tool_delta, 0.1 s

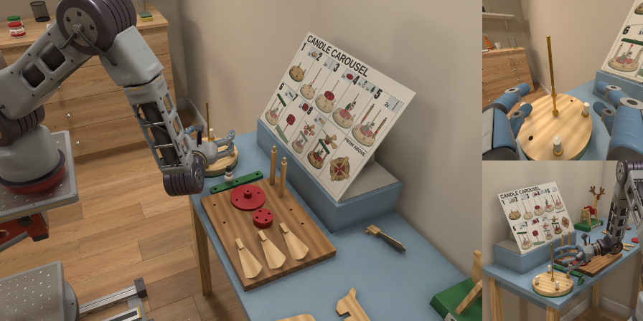R -91 608 884, 18 19 97, 98 1 -18, 102, tips 18 -58 146, 18 60 147, -18 59 147, -18 -60 146. Base. Camera 727, 0 62 79, 100 0 0

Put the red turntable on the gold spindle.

R491520478502466501488t500504500i500490500m500490500r500511500 B500500500
